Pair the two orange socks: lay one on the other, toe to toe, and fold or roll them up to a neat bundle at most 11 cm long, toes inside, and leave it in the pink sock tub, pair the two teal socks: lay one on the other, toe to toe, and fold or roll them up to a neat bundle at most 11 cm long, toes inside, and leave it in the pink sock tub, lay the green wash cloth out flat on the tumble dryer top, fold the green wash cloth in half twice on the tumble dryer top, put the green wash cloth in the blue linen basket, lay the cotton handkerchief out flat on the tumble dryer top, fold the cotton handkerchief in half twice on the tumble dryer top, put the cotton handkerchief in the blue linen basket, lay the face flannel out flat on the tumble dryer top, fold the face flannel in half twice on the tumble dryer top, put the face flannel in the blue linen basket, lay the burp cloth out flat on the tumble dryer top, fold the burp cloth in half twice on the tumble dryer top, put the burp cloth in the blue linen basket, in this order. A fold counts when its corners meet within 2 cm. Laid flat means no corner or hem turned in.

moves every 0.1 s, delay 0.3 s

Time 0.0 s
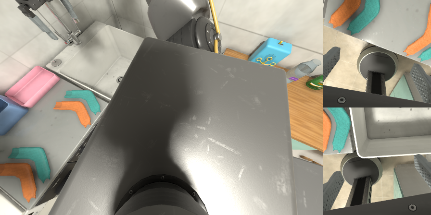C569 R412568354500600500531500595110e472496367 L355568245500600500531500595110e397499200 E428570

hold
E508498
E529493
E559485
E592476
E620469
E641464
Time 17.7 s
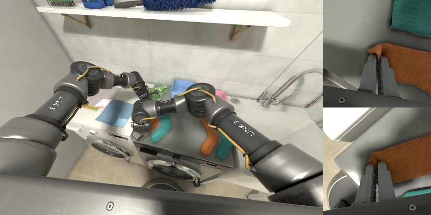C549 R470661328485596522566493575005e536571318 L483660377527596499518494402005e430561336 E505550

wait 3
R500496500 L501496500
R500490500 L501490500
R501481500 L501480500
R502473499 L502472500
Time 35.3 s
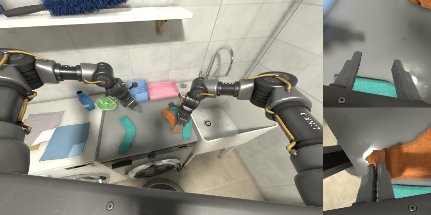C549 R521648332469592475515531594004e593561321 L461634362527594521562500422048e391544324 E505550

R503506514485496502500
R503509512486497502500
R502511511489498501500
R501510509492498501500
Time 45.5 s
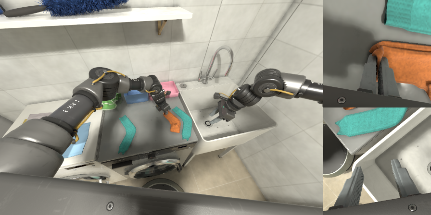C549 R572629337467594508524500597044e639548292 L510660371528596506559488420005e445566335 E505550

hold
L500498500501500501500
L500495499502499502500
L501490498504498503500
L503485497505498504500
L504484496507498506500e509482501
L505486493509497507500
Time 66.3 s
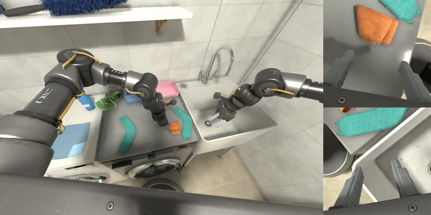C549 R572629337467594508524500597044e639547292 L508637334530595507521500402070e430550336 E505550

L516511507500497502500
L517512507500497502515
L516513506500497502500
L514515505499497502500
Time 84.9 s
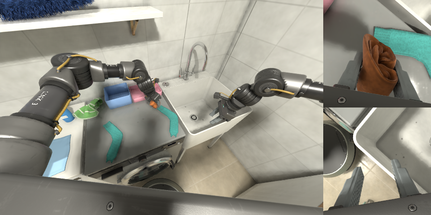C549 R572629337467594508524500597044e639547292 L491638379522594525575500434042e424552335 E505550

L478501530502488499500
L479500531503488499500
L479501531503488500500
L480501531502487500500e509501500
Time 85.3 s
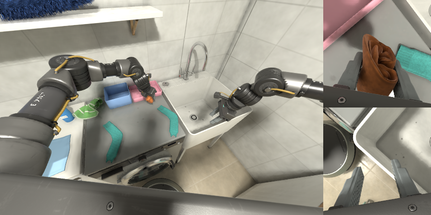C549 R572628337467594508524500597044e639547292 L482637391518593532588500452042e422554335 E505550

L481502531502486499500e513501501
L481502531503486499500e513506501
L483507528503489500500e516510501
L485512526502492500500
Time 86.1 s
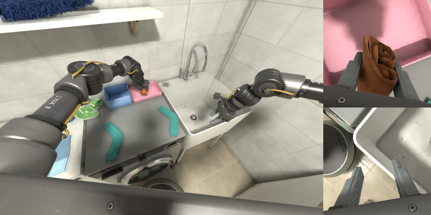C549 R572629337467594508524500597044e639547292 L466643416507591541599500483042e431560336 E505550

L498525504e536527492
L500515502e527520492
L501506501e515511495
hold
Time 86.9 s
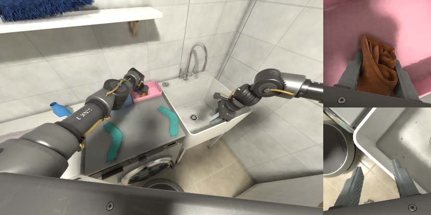C549 R572629337467594508524500597044e639547292 L463658421507591542599500483042e452577332 E505550

L499500500500500500517e495498501
L498500501e496498501
L499500501500500500508e497499500
L499500500
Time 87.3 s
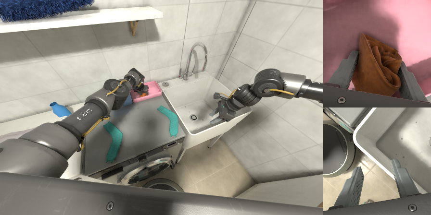C549 R572629337467594508524500597044e638547292 L463658421507591542599500483064e452577332 E505550

L499499500500500500506
L499499501
R499500500 L499498501e506504498
R495500498 L500496500e505501499
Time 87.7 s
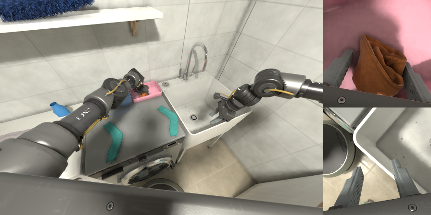C549 R572629337467594508524500597044e639547292 L463658421507591542599500483079e451576332 E505550

R490500497 L500492500e501495501
R482501495 L500487498e497489503
R476502494 L500485495e480485507
R472502493500499500500 L501481493e462482509
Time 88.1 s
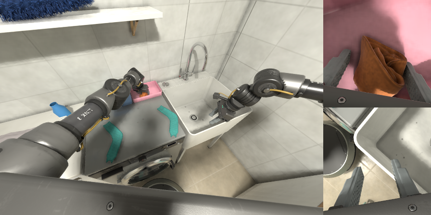C549 R570629337467594509524500597044e638547292 L462657422507591542599500483080e452577332 E505550

R467503492500498499500 L502474494499502500500e459481507
R465505492501496498500 L504471491498505500500e467482504
R465507492501494497500 L505471485497507500500e469483503
R473504495501495498500 L504477486498506500500e475485502
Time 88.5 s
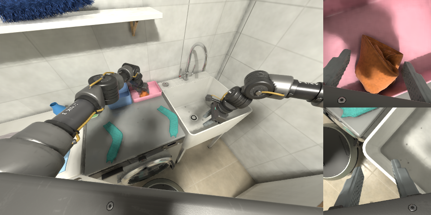C550 R560631335467594508523500597044e634549297 L463650420507591542599500483080e444572334 E505550

R486502497500497499500 L502489492e489492501
Le499499501
hold
hold
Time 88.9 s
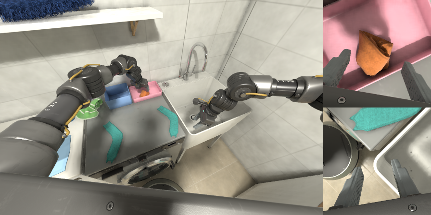C549 R548633332469595507516498599044e624549306 L464640415510592539597501475080e431564335 E505550

hold
R485503498501497499500 L503495490498503500500
R471507496501495497500 L508490480497507501491
R466510496501496497500 L515493476497510501500
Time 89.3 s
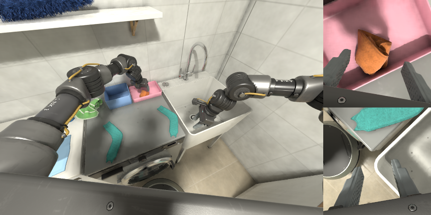C550 R547632332469595507516498599044e623549306 L464639415510592539597500475080e430563335 E505550

R470511497501498498500 L522500475496512500485
R475511498501499499500 L529504476496513500500
R479510498501499499500 L533505479496511501494
R481510498501499499500 L533506479497510501500
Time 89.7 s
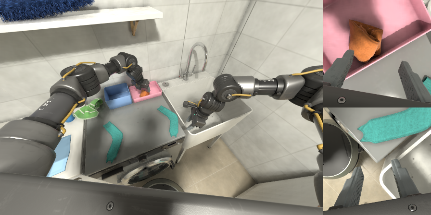C549 R537636331472596506511496599044e615550312 L469637407513593534594500465065e426562335 E505550

R481511498501499499500 L532507480497510500493
R482512499502499499500e479505508 L530508480496511500500
R483514498e480506507 L529510479496512501495
R488517498501500499500e486512504 L525514478497510500500e512505500
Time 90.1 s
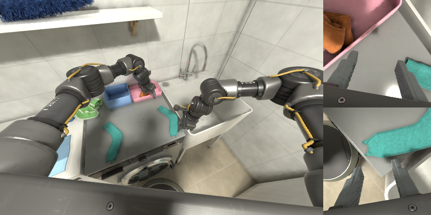C549 R527640330474596507509495599044e604554317 L482639398517595527587499450053e430563335 E505550

R492520497 L522518477497508499497
R494520497 L515522479497506499500
R495520497 L512526482498505499500
R497515500 L507521490499503499500
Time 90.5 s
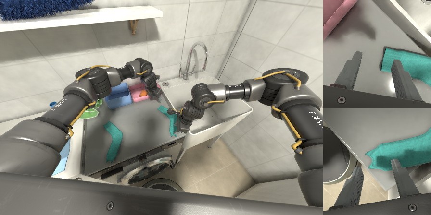C550 R521646329475596509508493599044e596558320 L494644390520596519578496437044e437565335 E505550

R499510500 L503515495499502500500
L501507498
L500503499500500500503
R500500499
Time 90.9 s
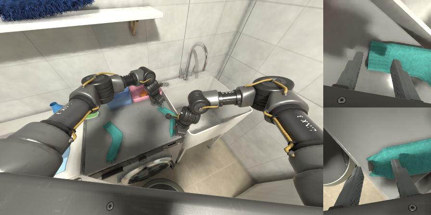C550 R520654328475596509508493599044e594564320 L498653383522596515574494433044e438571334 E505550

hold
L500499500500500500495
hold
hold
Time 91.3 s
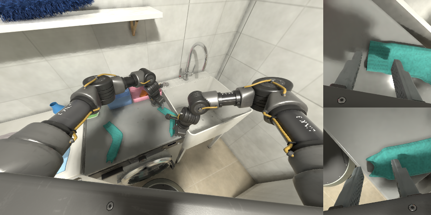C549 R520655328475596509508493599044e594565320 L498655383522596515574494433047e439572334 E505550

hold
R500501500 L500502500
R500503500 L500504500
R500507500 L500507500
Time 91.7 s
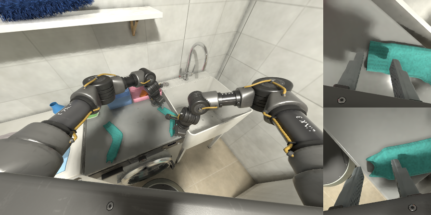C549 R520655328475596509508493599044e594565320 L498655383522596515574494433042e439572334 E505550

R501509500 L500509500
R501511499 L500510499
R501510500 L500510499
R500508500 L501508500
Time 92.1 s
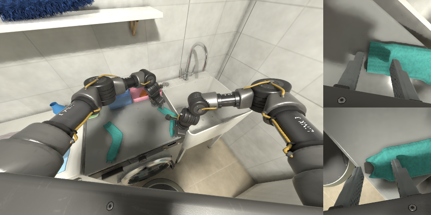C549 R520657328475596509508493599044e594566320 L499657383522596515574494433042e439573334 E505550

R500505500 L501505500
L500502500
hold
hold
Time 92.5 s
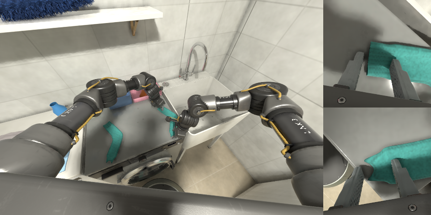C549 R520661328475596509508493599044e594570319 L499661383522596515574494433042e440575333 E505550

R500501501500500500497 L500501499499500500497
L501501499
R500501502 L502501498
R500501504500500500497 L502501498500500500497
L503501497
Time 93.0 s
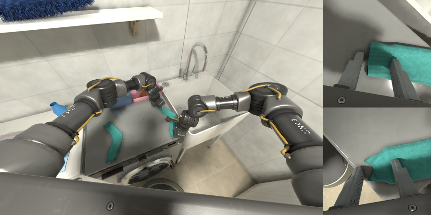C549 R520661328475596508508493599042e594570319 L499661383522596515574494433041e441576333 E505550

R500501505501500500497 L502501498500500499497
R500500505 L502501498
R500500505501500500497 L502501498499500500497
R500500503 L503501498
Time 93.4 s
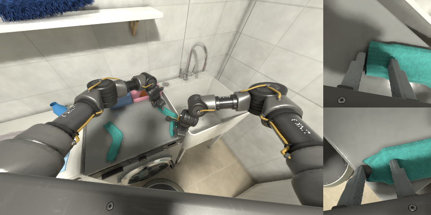C549 R520661329475597508508494599036e594570320 L499661382522596515573494432034e441576333 E505550

R500500503500500500497 L504501498500500500497
R500500503 L504501498
R500500503500500500497 L503500498500500499497
R500500503 L502500498
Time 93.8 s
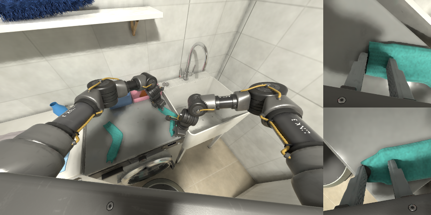C549 R520661331475596508508493599031e594570319 L500661382522596515574494433028e441576333 E505550

R501500503500500500497 L502501499500500500497
R501500502 L502500499
R500500502500500500497 L502500498500500500497
R500500503 L501500498
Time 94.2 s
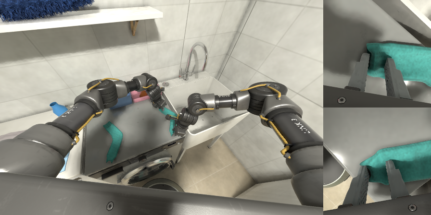C549 R520661332475597508508494599025e594570320 L501661381523596515574493433022e441576333 E505550

R500500503500500500497 L501501499500500500497
hold
R500500500500500500497 L501500500500500500497
L500500500
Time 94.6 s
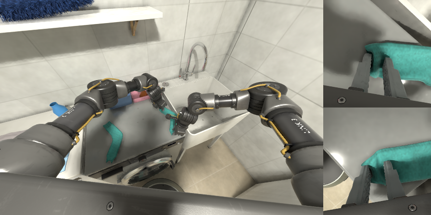C549 R520661333475597508508494599019e593569320 L502661380522596515574494433016e441576333 E505550

R500500500500500500497 L500501500500500500497
hold
R500500500500500500497 L500500500500500500497
hold
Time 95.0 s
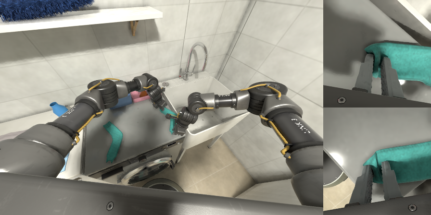C549 R520661333475597508508494599013e593569320 L502661380522596515574493433011e441576333 E505550

R500501500500500500497 L500501500500500500497
hold
R500500500500500500497
hold
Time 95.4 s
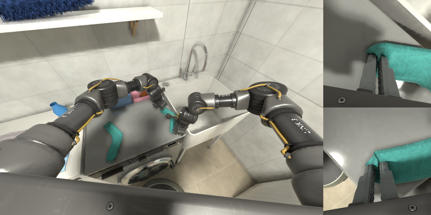C549 R520661333475596508508494599005e594569320 L502661380522596515574493433004e441576333 E505550

hold
L500501500500500500507
hold
R500501500500500500507
hold
R500500500
R500500500500500500507
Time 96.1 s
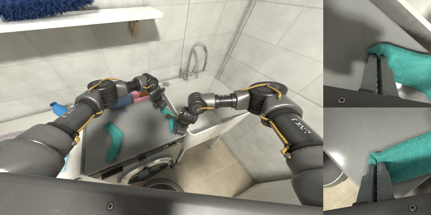C549 R520661333475596508508493599003e594569320 L502661380523596515574493433004e441576333 E505550

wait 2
R500496500 L500496500
R500491500e499490502 L499491500
R499482500 L499482500
R498475499 L499475499
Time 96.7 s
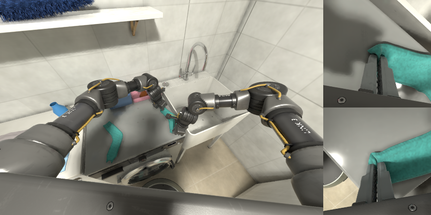C549 R520661333475596508508493599004e594569320 L502661380523596515574493433004e441576333 E505550

R498470499 L498470499
R497469498 L497469499
R493470496 L493470497e488480504
R488473495 L489473495
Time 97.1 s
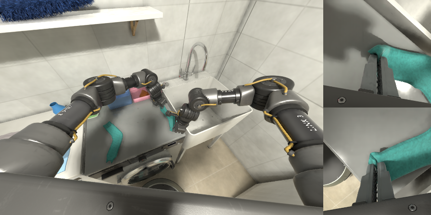C549 R520653333475596509508493599004e594564320 L502653380523596515574493433004e439573334 E505550

R484476493 L483476493
R482480493 L482479493
R486485495 L485485495
R491491496 L491491496e491490501
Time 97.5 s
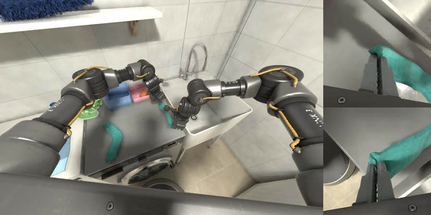C549 R516640331475596509508493599004e592555322 L498640378522596516574494433004e433565335 E505550

R496496498 L497496498
hold
hold
hold
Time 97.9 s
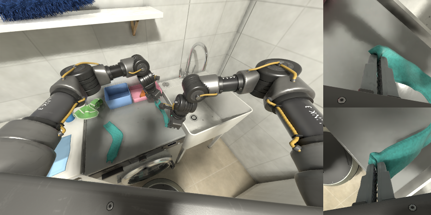C549 R511635329475596508508493599004e588551323 L493635376523596515574493433004e427561335 E505550

hold
hold
hold
hold
